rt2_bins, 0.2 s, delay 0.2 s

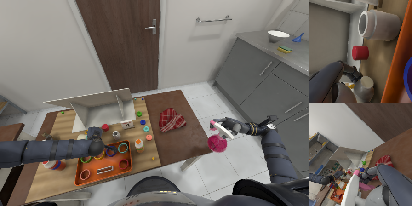R 341 -344 190, -39 92 -9, 92 38 -11, 51, tips 15 15 124, 23 78 125, 6 86 125, -10 43 56, -22 42 51. L 431 343 37, 7 66 -75, -99 12 0, 38, tips 15 -18 124, 23 -71 125, 6 -72 125, -10 -42 56, -22 -42 51. Base. Camera 127 -7 701, 63 -6 -77, -9 -100 0

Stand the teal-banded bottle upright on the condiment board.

0 128 128 128 128 128 128 159 128 128 128 128 128 128 128 128 128 128 128 128 128 128 128 128 128 128 128 128 128 194 128 128 128 128 128 128 128 128 128 128 128 128 128 128 128 128 128 128
